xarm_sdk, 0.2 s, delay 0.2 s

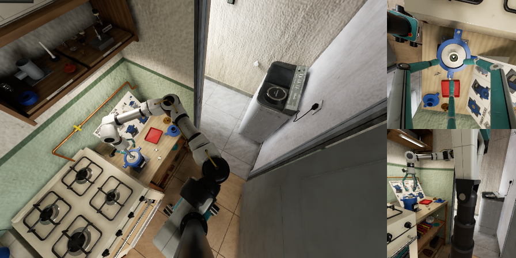R 559 -41 1007, 0 0 -100, 98 -21 0, 70, tips 0 -41 199, 36 21 199, -35 21 199. Base. Camera 18 -56 1987, 28 -36 -89, -78 -62 0
arm.set_servo_cartesian([559.3, -40.7, 1006.8, -179.8, 0.3, 77.8])
arm.set_gripper_position(338)
arm.move_thumb(0.0, -41.3, 199.2)
arm.move_index(35.7, 20.7, 199.0)
arm.move_middle(-35.3, 20.8, 199.3)
base.move(0.0, 0.0, 0.0)

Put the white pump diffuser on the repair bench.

arm.set_servo_cartesian([560.1, -21.1, 995.8, -180.1, -0.1, 78.1])
arm.set_gripper_position(341)
arm.move_thumb(0.0, -41.8, 199.2)
arm.move_index(35.1, 20.4, 199.1)
arm.move_middle(-36.2, 21.3, 199.4)
base.move(0.0, -0.2, 0.0)
